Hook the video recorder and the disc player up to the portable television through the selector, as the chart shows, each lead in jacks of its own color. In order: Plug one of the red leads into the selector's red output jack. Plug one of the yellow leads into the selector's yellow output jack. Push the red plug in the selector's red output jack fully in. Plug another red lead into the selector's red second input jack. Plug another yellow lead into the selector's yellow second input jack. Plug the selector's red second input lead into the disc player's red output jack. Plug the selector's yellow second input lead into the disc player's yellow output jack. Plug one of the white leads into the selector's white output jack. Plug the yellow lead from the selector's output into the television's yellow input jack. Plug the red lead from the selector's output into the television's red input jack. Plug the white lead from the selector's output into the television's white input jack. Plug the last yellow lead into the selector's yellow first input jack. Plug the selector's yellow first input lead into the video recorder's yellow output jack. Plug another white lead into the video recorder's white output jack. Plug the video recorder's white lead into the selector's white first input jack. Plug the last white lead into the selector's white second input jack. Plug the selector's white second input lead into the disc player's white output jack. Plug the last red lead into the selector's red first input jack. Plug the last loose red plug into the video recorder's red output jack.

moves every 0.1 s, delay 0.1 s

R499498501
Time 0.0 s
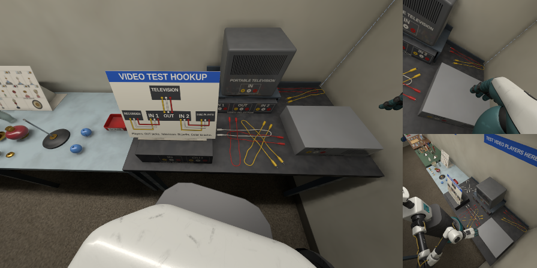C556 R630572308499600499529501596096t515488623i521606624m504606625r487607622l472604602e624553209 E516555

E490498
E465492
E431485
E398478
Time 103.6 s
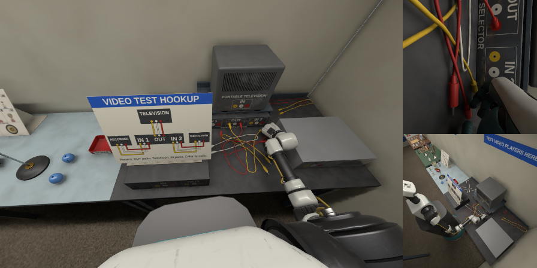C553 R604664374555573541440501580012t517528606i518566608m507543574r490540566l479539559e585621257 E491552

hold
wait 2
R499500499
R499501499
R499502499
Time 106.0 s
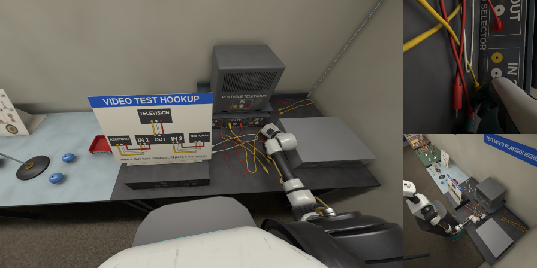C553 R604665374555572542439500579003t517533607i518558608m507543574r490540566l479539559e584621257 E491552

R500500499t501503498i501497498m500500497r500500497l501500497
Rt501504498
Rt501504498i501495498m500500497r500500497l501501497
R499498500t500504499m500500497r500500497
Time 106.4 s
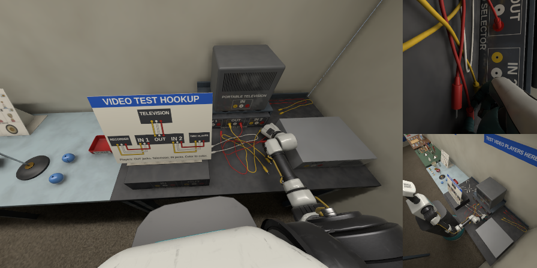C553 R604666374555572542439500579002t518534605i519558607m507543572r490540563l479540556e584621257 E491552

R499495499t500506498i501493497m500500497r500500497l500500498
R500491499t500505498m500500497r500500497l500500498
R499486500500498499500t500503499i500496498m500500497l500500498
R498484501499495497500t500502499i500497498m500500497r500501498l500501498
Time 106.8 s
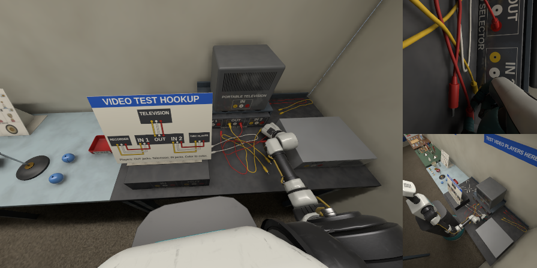C553 R604664374555573542439501579002t518534606i519557608m507544568r490540559l479540554e585621257 E491552

R496485502498491494500m500501498
R495489502497487491500r499502499
R493494502497485489500l500500501
R493496502497485489500
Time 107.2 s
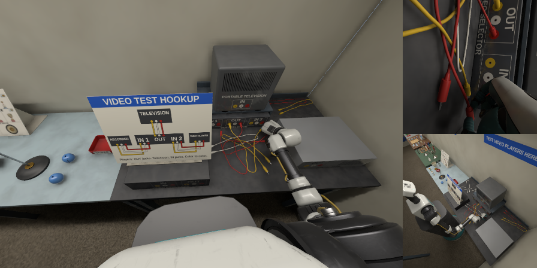C553 R602659375555568548428511568002t518534606i518558608m507544565r490542558l479541552e588619258 E491552

R493497502497485490500
R494497503497485490500
R495498502497485490500
R495498502497485490500
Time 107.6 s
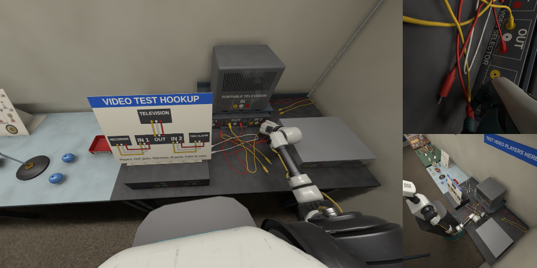C553 R600659377554563556419523554002t518534606i518558608m507544565r490542558l478541553e588618259 E491552

R494497502497485490500
R494497503497485489500m500500501r500500501
R494497503497485489500
R494498503497485490500
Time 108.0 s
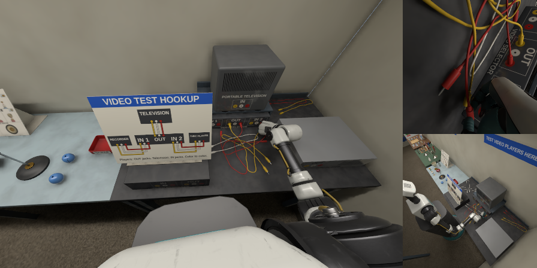C553 R598658378551557564414537535002t518534606i518558608m507544566r490542559l478541553e588617261 E491552

R494497503497485490500
R495497503497486490500
R495497502496485489500
R495497502496485489500
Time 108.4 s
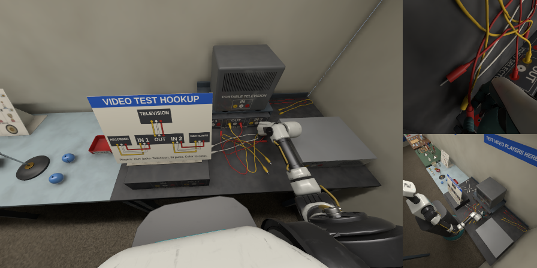C553 R596658380545553572415550516002t518534606i518558608m507544566r490542559l478541553e587617264 E491552

R496497502497486490500
R497498502498488492500
R497497502498491494500
R497497501498493495500
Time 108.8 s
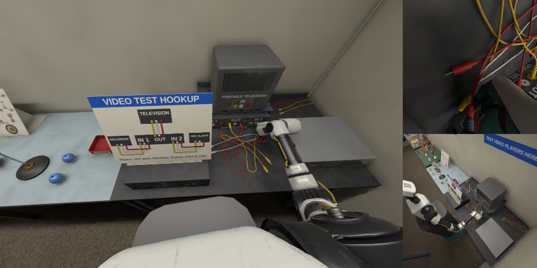C553 R595657381538551577421561498002t518534606i518558608m507544566r490542559l478541553e586617267 E491552

hold
hold
hold
hold
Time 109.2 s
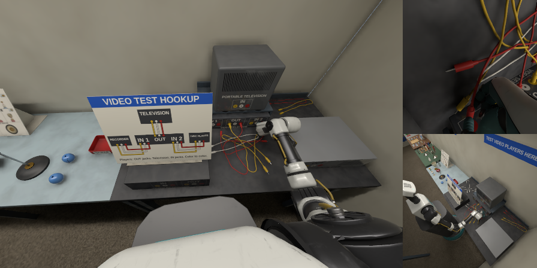C553 R594657381536551578423564494002t518534606i518558608m507544566r490542559l478541553e585617269 E491552

hold
hold
hold
R499498500501498498500
R498498501501497496500
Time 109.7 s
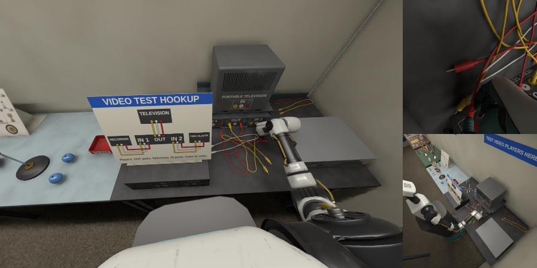C553 R594657381536551578423564494002t518534606i518558608m507544566r490542559l478541553e585617269 E491552

R498498501501495494500
R498498502502494492500
R498498502503493491500
R497498502503494492500
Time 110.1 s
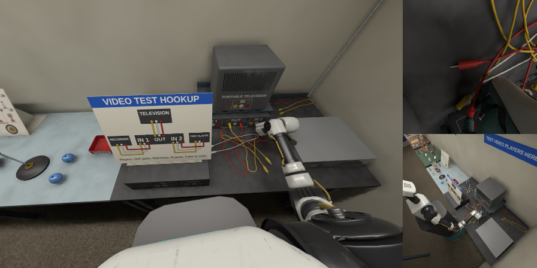C553 R594656382534546582430571490002t518534606i518558608m507544566r490542559l478541553e584618269 E491552

R498498501502495494500
R499498501501497496500
hold
R499498500
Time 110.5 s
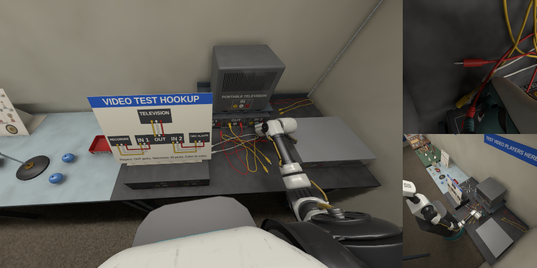C553 R593656383532541585436576488002t518534606i518558608m507544566r490542559l478541553e582619269 E491552

hold
hold
hold
hold
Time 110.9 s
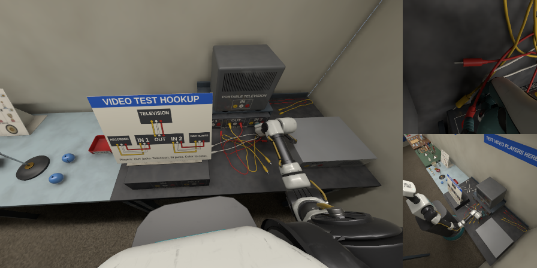C553 R593656383533541585436576488002t518534606i518558608m507544566r490542559l478541553e582619269 E491552

hold
hold
hold
hold
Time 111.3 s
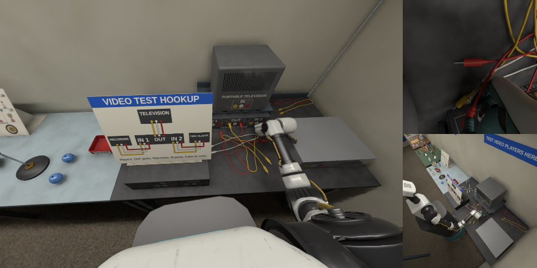C553 R593656383533541585436576488002t518534606i518558608m507544566r490542559l478541553e582619269 E491552

R498499500
R497499501
R497499502
R497498502
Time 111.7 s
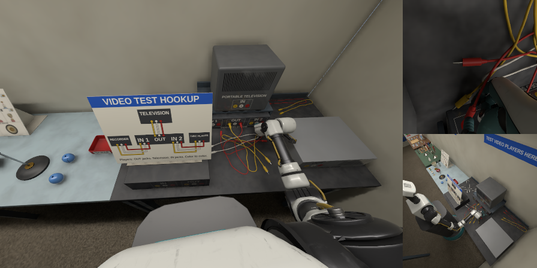C553 R593657384533541585436576488002t518534606i518558608m507544566r490542559l478541553e581619269 E491552

R497498502
R497498502
R498498502
R499498503
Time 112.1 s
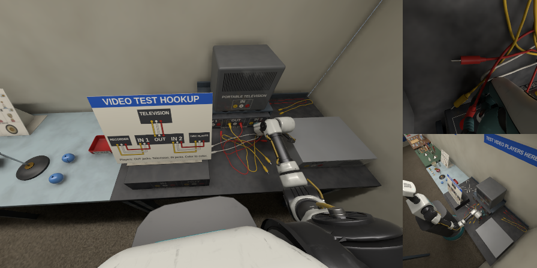C553 R592657385533541585436576488002t518534606i518558608m507544566r490542559l478541553e580619270 E491552

R499498503
R499498499t500503499i501496499
Rr500500499
Rm500500499l500500499
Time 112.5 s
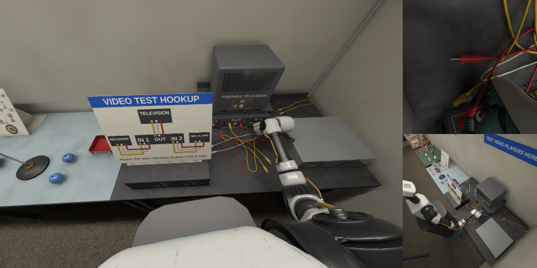C553 R592656385533541585436576488002t518534606i519558608m507544566r490542559l478541553e580619271 E491552

hold
hold
hold
Rt500502499
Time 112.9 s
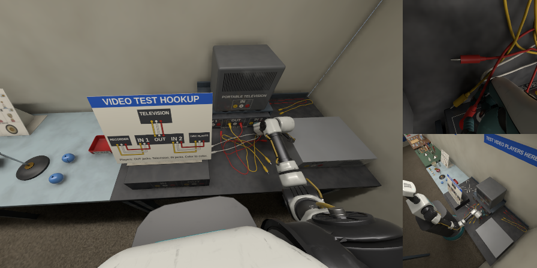C553 R592657385533541585436576488002t518534606i519557608m507544565r490542558l478541552e580619271 E491552

hold
Rl501500501
Rm500500501
hold
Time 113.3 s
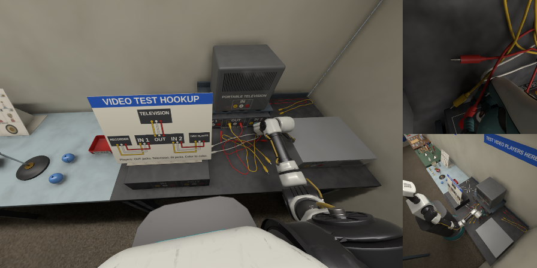C553 R592657385533541585436576488002t518534606i519557608m507544565r490542558l479541553e580619271 E491552

hold
hold
hold
hold
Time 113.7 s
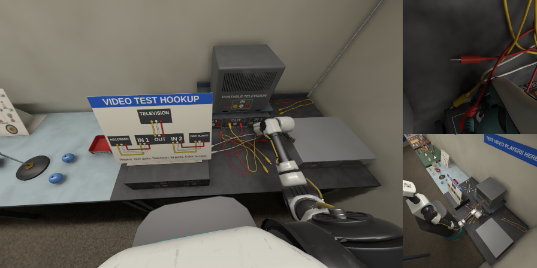C553 R592657385533541585436576488002t518534606i519557608m507544566r490542558l479541553e580619271 E491552

hold
hold
hold
hold
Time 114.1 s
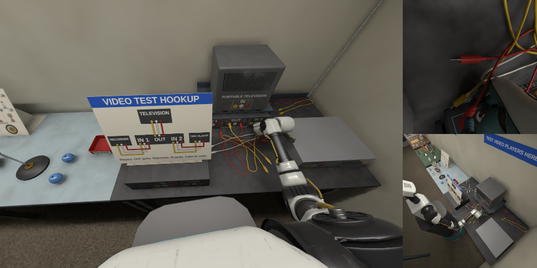C553 R592657385533541585436576488002t518534606i519557608m507544566r490542558l479541553e580619271 E491552

hold
hold
hold
hold
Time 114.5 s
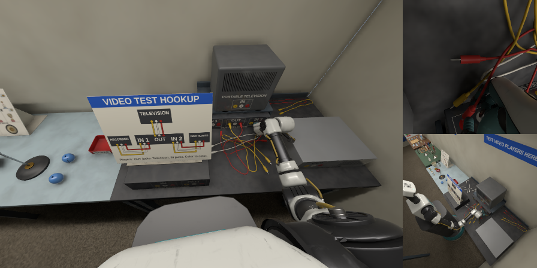C553 R592657385533541585436576488002t518534606i519557608m507544566r490542558l479541553e580619271 E491552

hold
hold
hold
Rt500503499r500500501
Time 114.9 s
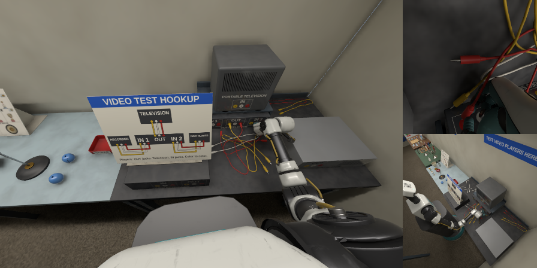C553 R592657385533541585436576488001t518534606i519556608m507544566r490542558l479541553e580619271 E491552

R500498499
R500498498
hold
R498495498
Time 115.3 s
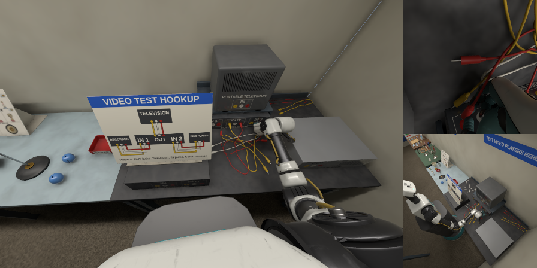C553 R592657385533541585436576488001t518535606i519556608m507544566r490542559l479541553e580619271 E491552

R497492498
R497492499
R498494499
R498495500
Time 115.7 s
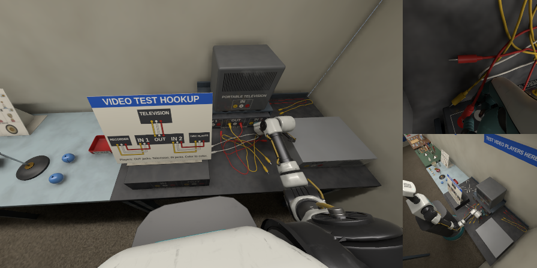C553 R592655385533541585436576488001t518535606i519556608m507544566r490542559l479541553e580619270 E491552

hold
hold
hold
R499499500
R498499501
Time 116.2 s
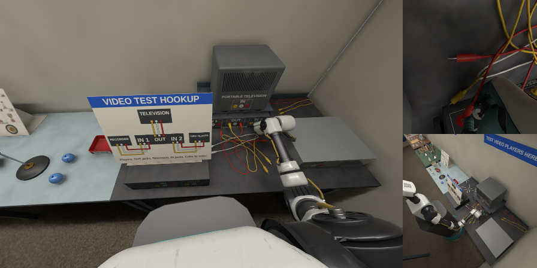C553 R591654385533541585436576488001t518535606i519556608m507544566r490542559l479541553e580619270 E491552

R498499503
R498499503
R499499503
R499499502
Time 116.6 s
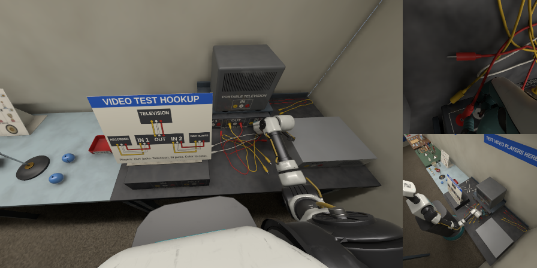C553 R591655386533541585436576488001t518535606i519556608m507544566r490542559l479541553e579619272 E491552

hold
R499499501t500502499i500497499r500500499
R499498499t500503499i500497499m500500499l500500499
Rm500500498r500501498
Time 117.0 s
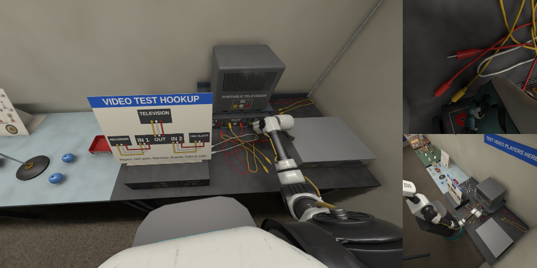C553 R591655387533541585436576488000t518537605i519553606m507544566r490542559l479541553e579619273 E491552

Rt500502500i500498500r500501498l500501498
Rt500502500m500501498
Rt500502500i500498500r500500499
Rt500503499i500497499
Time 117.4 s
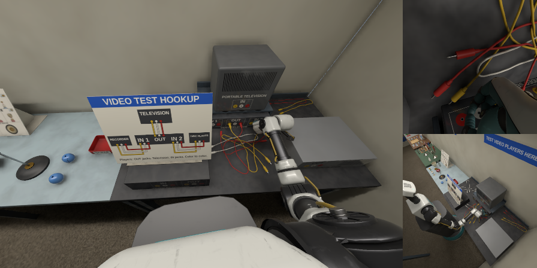C553 R591655386533541585436576488000t518539605i519551607m507545563r490543557l478542551e579619272 E491552

Rt501504498i501496498r500500499
R499495494t501505498i501495498
R500491487500501501500t501506497i501495497
R500489484500504504500i501495497
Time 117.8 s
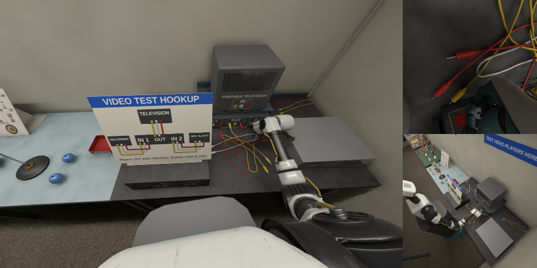C553 R591654385533541585436576488000t518539605i520551607m507545563r490543556l478542551e579619272 E491552

R500490485499508507500i501494497
R500492489499512510500
R500493492499513512500
R500494494499513513500t501507497
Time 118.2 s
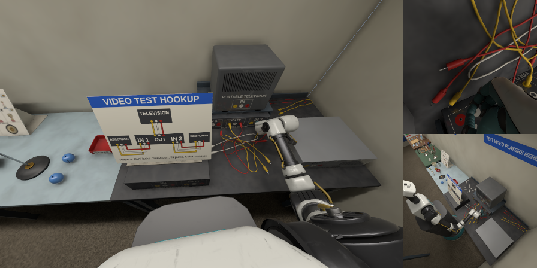C553 R591651380538546580427569495000t518540605i519550607m507545563r490543556l478542551e584618267 E491552

R500494495499514512500
R499494495499514512500
R500495495499514512500i501494497
R500495495499513513500
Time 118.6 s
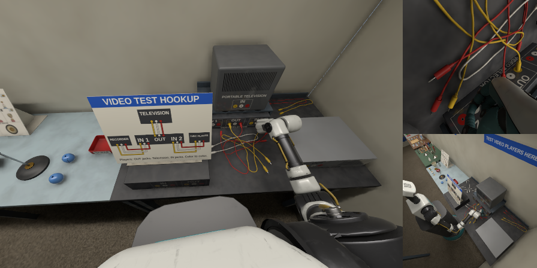C553 R592650378544554572417555509000t518540606i519550607m507545563r490543556l478542551e587617265 E491552

R500495495499513513500
R500494495499513512500
R501494495499514512500
R501494495499514512500
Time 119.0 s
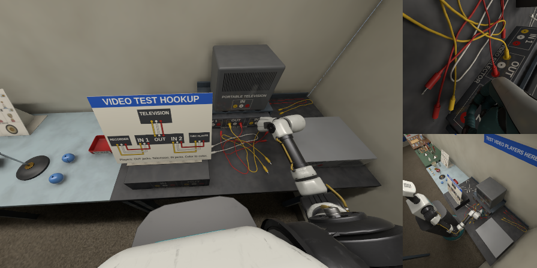C553 R592649376546563562412540524000t518540606i519550607m507545563r490543556l478542551e590615264 E491552

R501494495499514513500
R501494496499514512500
R501494496499514512500
R502494496499513512500
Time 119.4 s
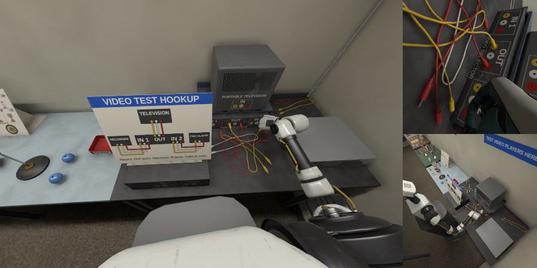C553 R593647374546572552413525541000t518540606i519550607m507545563r490543556l478542551e594613262 E491552

R502495496499513513500
R501495496499514513500
R501494496499514512500
R501494496499512511500
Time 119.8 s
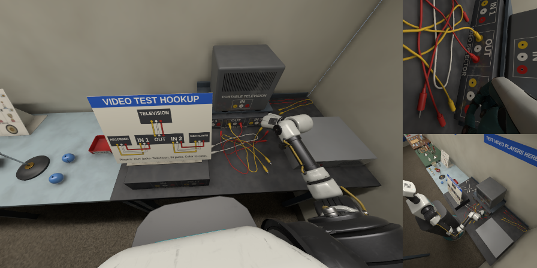C553 R594646372541581543419511557000t518540606i519550607m507545563r490543556l478542551e597611260 E491552

R501495496499511510500
R500496497499509508500
R500496497500507506500
R500497498500504503500
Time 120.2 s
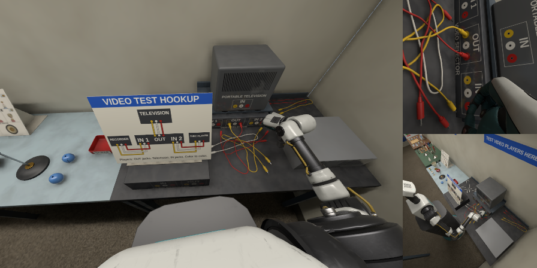C553 R594645371536586536427502568000t518540606i519550607m507545563r490543556l478542551e600608259 E491552

hold
hold
hold
Rt501503502i499501505
Rt500489513i496521517m500500502r500500501
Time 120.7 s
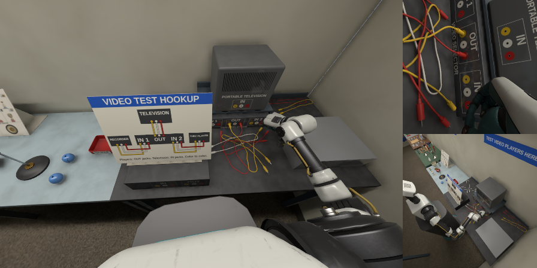C553 R594645370535587535429501570000t518540606i519550608m507545563r490543556l478542551e601608258 E491552

Rt498466519i494543518m500498507r500499504l500499501
Rt496453513i497547508m499498509r500498507l501498505
Rt499463503i500531498m499500506r500499504l501498507
Rt500481497i502513496m500500505r500498504l500499504
